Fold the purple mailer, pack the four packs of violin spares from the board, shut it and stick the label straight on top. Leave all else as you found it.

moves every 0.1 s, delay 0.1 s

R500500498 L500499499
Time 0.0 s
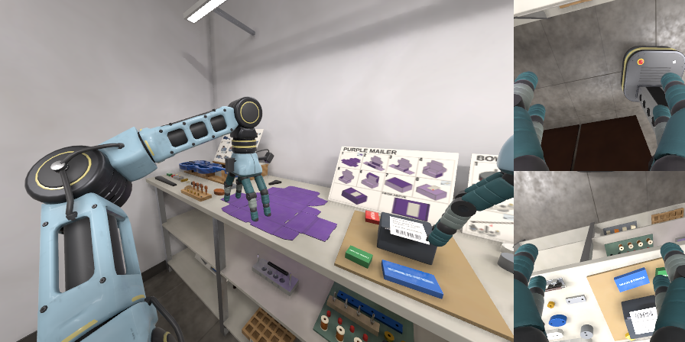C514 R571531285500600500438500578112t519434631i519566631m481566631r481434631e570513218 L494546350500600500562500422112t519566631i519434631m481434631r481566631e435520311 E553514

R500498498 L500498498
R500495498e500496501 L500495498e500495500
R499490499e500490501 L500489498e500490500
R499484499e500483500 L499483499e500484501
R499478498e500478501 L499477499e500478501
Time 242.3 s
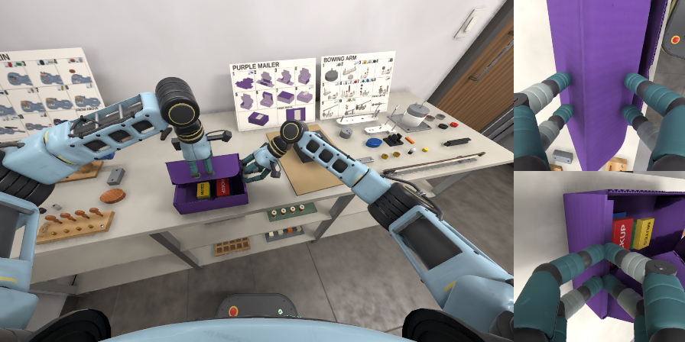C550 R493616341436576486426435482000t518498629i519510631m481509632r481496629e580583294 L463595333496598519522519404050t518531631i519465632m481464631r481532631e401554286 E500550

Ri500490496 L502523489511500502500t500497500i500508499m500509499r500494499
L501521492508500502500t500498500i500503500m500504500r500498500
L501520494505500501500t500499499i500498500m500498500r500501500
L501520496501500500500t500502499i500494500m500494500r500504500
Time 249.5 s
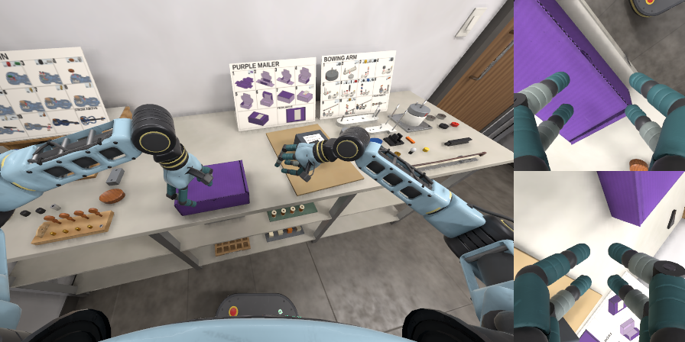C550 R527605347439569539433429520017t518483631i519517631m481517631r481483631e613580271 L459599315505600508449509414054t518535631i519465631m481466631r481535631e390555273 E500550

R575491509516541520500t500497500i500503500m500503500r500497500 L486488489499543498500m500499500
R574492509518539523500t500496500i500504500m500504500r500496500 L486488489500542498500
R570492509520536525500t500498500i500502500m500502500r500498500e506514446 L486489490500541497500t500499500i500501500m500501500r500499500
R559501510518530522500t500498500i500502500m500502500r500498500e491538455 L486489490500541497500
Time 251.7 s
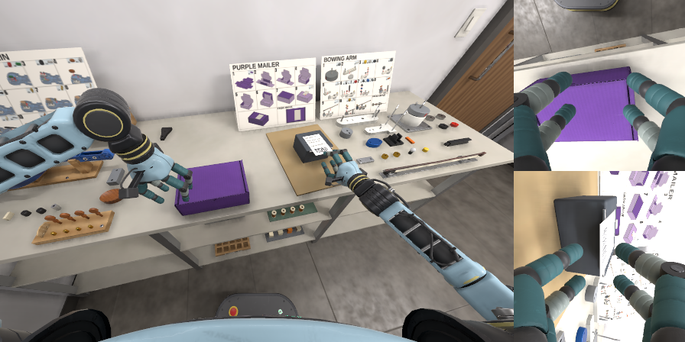C550 R569613361473525593492403523030t518477631i519523631m481523631r481477631e616593240 L450591307515599498401514497051t518533631i519467631m481467631r481533631e383553262 E500550

R496503519t500501500i500498500m500498500r500502500 L499500499
R496501516t500501500i500499500m500499500r500501500
R496500513
R497499509
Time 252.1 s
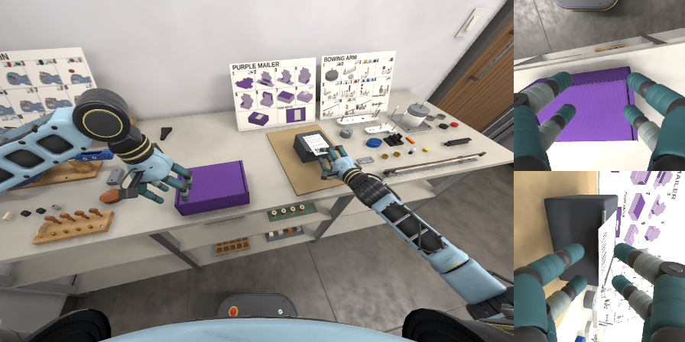C550 R567614367473524593492403523027t518478631i519521631m481521631r481479631e614595246 L449591307514599497401514497051t518533631i519467631m481467631r481533631e383552262 E500550

hold
hold
Rt500505500i500495500m500495500r500505500
hold
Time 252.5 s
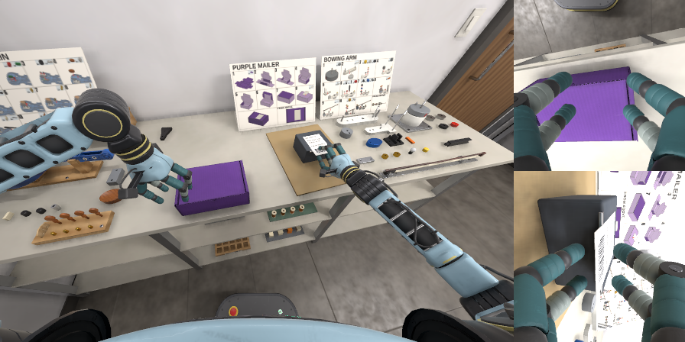C550 R566614370473524593492403523026t518479631i519521631m481521631r481479631e613595249 L449591307515599497401514497051t518533631i519467631m481467631r481533631e383552262 E500550

Rt500505500m500495500
Rt500504500i500496500m500496500r500504500
Rt500504499i500495499m500495499r500505499
Rt500502500i500498500m500498500r500502500
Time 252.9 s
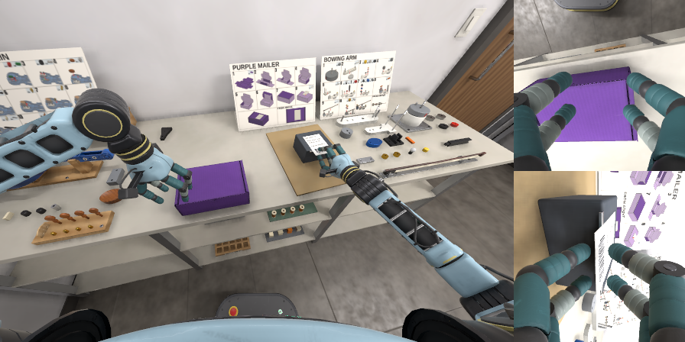C550 R566614370473525593492403523014t518485631i519515631m481515631r481485631e613595249 L449591307515599497401514497051t518533631i519467631m481467631r481533631e383552262 E500550

Rt500504498i500495498m500494498r500505498
Rt500504500i500497500m500496500r500503500
Ri500497501r500503501
Rt500502501i500498501m500497501r500502501
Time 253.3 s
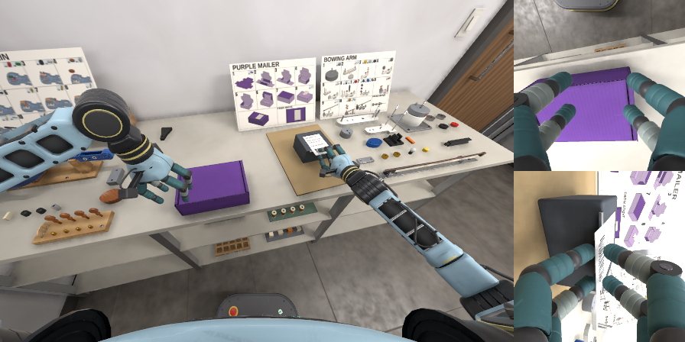C550 R566614370473524593492403523006t518489630i519511630m481510630r481489630e613595249 L449591307515599497401514497051t518533631i519467631m481467631r481533631e383552262 E500550

Rt500504501i500497501m500497501r500503501
Rt500504500i500495500m500496500r500505500
Rt500505500i500495500m500496500r500505500
Rt500501499i500498499m500498499r500502499
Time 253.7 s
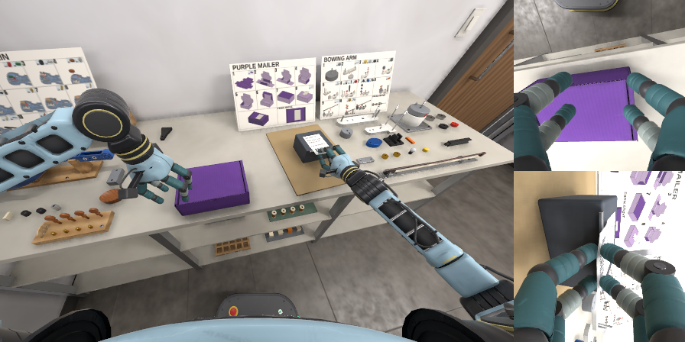C550 R566614370473525593492403523000t518493631i519508631m481507631r481492631e613595249 L449591307515599497401514497051t518533631i519467631m481467631r481533631e383553262 E500550

Rt500505497i500493496m500492496r500507496
Rt500509495i500487493m500486493r500512493
R500499499t500511495i500485492m500484492r500515492
R500496498
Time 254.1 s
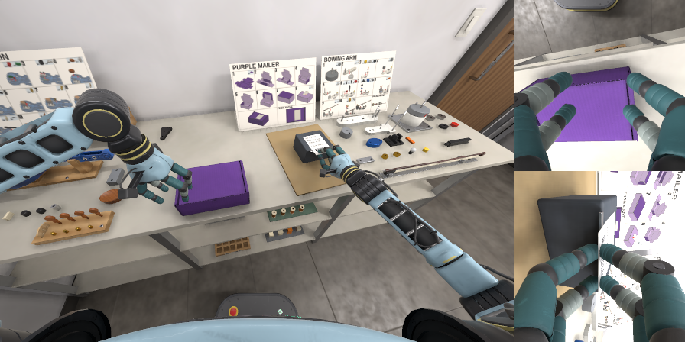C550 R566614370473524593492403523000t518494630i519507630m481507631r481493630e613595249 L449591307515599497401514497051t518533631i519467631m481467631r481533631e383552262 E500550

R500493498t500509496
R500490498
R500487498
R500484497
